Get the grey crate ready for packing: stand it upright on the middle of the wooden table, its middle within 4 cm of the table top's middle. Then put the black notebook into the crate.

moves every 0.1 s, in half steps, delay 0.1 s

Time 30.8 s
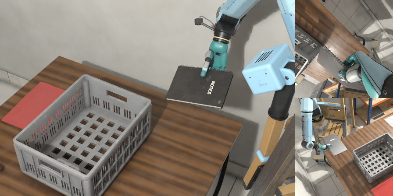C542 R552744545459525412511597523007t517536624i522559626m504557625r488555620l473557608e601636520

R368470446506502499500i496476489
R364484444506502499500e456512464
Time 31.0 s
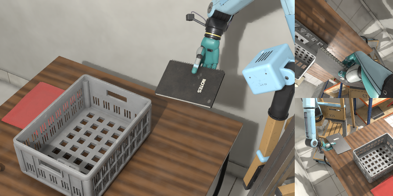C542 R542740541458527413512596524007t517536624i524559626m504557625r488556621l473557608e599636516

R363492442506504497500
R363494442504504497500
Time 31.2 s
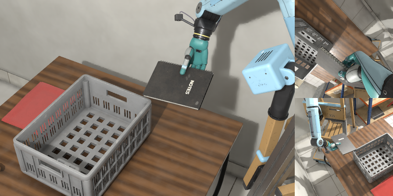C542 R531739537458529414512596526007t517536624i522559626m504557625r488556621l473557608e595637514

R364494444504504497500
R364492444506504499500
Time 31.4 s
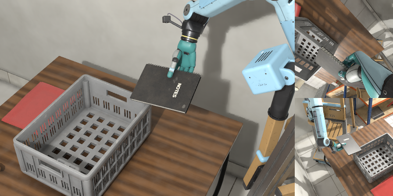C542 R520739533458531415514595527007t517536624i522559626m504557625r488556621l473557608e591639512

R363492442506504499500
R363494442506504499500e436538467
